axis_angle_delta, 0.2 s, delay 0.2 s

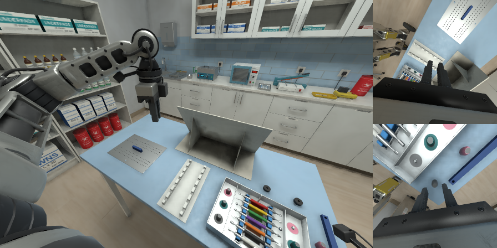R 298 -276 52, 0 0 -100, 80 -60 0, 36. L 401 300 320, 0 0 -100, 94 34 0, 14. Base. Camera 119 40 534, 74 38 -55, 46 -89 0

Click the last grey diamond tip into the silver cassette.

right position: 0.0 0.1 -2.2; rotation: -0.95 0.30 0.00 0.7
base: 0.0 0.0 0.0
